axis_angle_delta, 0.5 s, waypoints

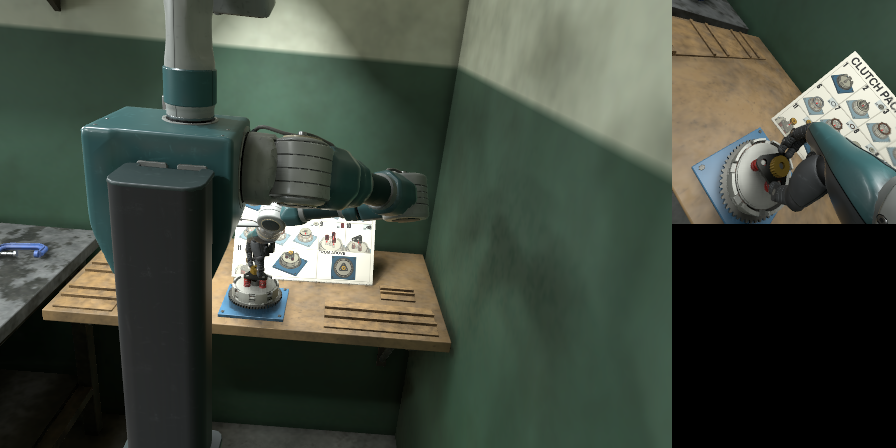R 515 -50 105, 0 -3 -100, 93 37 -1, 43, tips 14 18 124, 24 75 125, 6 76 125, -10 40 62, -21 40 56. Base. Camera -720 -205 757, 92 -3 -38, 0 -100 9

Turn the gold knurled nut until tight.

position: 0.1 -0.1 0.1; rotation: 0.02 0.01 1.00 37.9; gripper: 4.3; thumb: 0.1 -0.1 0.1; index: 0.0 -0.1 0.0; middle: 0.0 0.0 0.0; ring: 0.0 0.0 0.4; little: 0.0 0.0 0.4
base: 0.0 0.0 0.0
